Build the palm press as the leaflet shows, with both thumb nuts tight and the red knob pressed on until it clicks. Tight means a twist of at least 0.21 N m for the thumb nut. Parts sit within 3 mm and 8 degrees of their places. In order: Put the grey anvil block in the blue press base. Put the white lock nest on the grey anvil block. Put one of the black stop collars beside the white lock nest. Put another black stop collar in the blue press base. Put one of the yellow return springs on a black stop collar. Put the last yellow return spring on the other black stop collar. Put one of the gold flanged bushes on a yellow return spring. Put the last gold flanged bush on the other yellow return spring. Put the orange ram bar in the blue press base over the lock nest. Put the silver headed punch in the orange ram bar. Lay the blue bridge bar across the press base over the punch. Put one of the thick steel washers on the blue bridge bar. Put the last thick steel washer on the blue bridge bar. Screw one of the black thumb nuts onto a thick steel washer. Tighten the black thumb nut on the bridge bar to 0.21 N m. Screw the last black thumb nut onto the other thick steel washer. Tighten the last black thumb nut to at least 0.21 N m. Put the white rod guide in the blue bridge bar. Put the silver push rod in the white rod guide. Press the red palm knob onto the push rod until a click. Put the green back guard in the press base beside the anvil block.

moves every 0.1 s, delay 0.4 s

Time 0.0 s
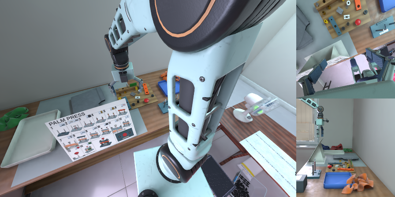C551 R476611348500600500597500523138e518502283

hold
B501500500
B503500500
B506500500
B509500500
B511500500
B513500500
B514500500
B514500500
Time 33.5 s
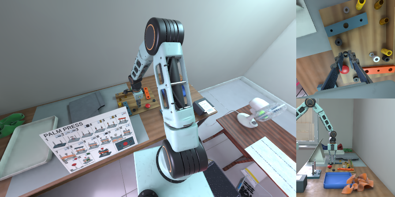C551 R482672374500600501459500591021e514530330

R520465498
R528467498
R534474498
R539481498
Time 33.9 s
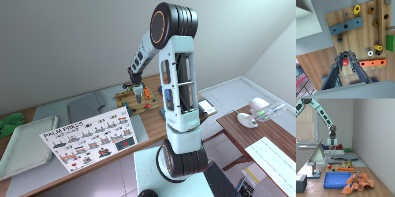C551 R483656374500600501459499591021e518522323

R543486498
R546489497
R547491497
R548492496
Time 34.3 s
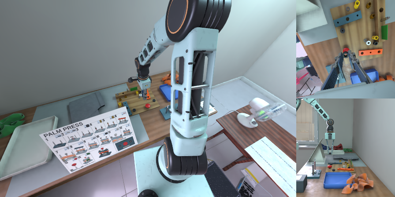C551 R496643373500600501459499591021e526514314

R548492496
R546492496
R546493496
R546493497
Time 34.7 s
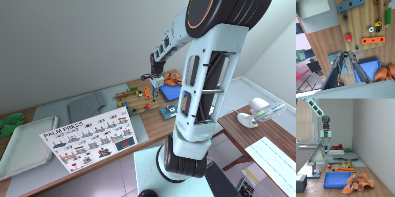C551 R514639372500600501459499591021e534510307

R544493499
R543493499
R541494498
R538496499
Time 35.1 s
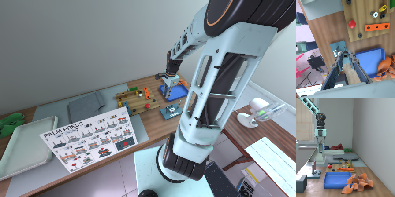C551 R537635370500600500459500591021e541508301

R532504498
R525513498
R514520499
R504523500
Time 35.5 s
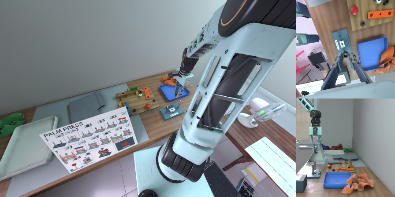C551 R555632370500600500459500591021e546507299

R500522500e501506513
R500517500
R499510500
hold
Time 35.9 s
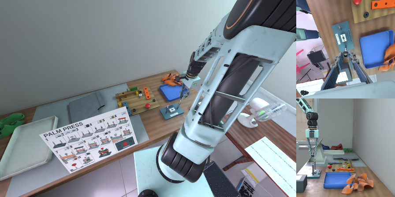C551 R564638370500600500459500591021e551510301

R500500500
hold
hold
hold
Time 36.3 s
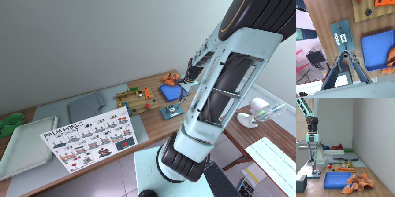C551 R564645370500600500459500591021e552512306

R501500500
R501501500
R501503500
R500505500
R500506500
R500507500
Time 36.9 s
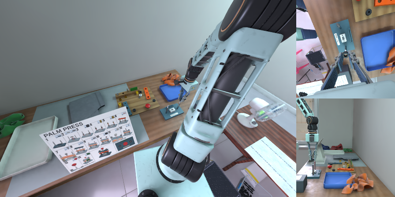C551 R565645370500600500459500591021e552512306

R500507500
R500506500
R500505500
R500505500
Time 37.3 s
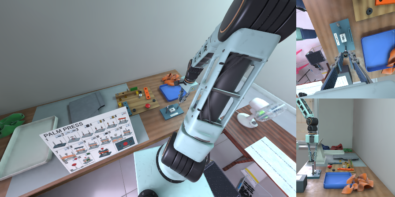C551 R565647370500600500459500591021e552513307

R500505500
R500505500
R500504500
R500502501
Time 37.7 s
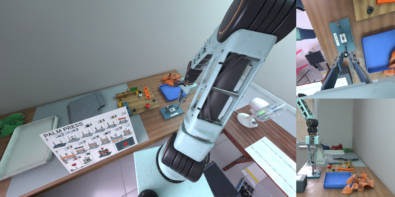C551 R565650370500600500459500591021e553514309

R500502501
hold
R500502500
hold
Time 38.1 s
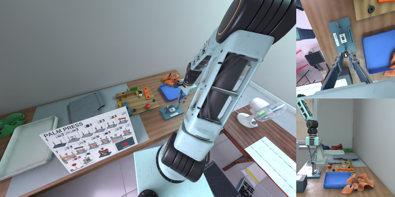C551 R565651370500600500459500591021e554515310

R500502500
hold
R500502500
R500502500
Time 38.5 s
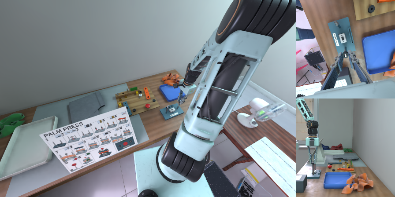C551 R565652370500600500459500591021e554515311

R500503500
R500503500
R500505500
R501507500
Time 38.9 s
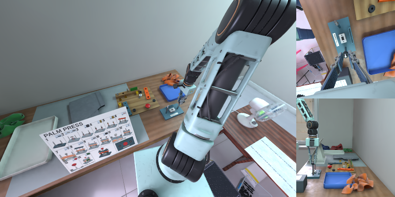C551 R565653370500600500459500591021e554515311

R501507500
R500506500
R500506500
R500505500
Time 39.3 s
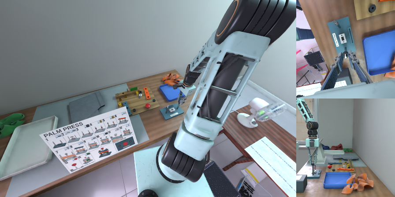C551 R565655370500600500459500591021e554516312

R500506500
R500506500
R501506501
R501505501
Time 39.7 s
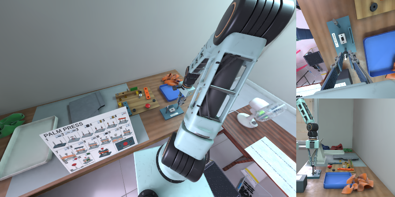C551 R565657370500600500459500591021e555517314

R500505500
R500506500
R500506501
R500506500
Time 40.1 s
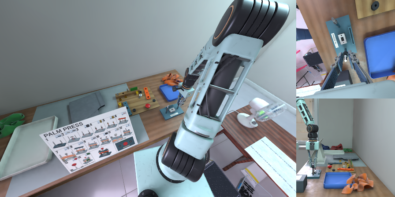C551 R565660370500600500459500591021e555519315

R501506500
R501506500
R500505500
R500506500
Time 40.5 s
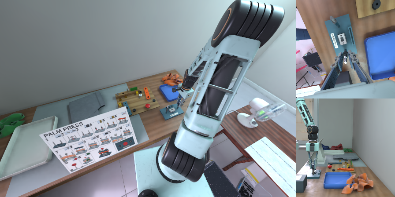C551 R564662370500600500459500591021e556520317

R500506500
R500506500
R501505500
R501505500
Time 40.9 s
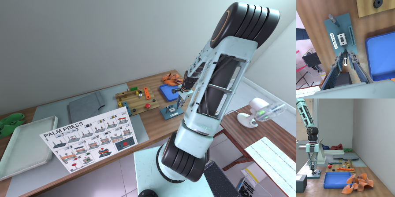C551 R565665370500600500459500591021e556521318

R501506500
R501506500
R501506500
R501506500
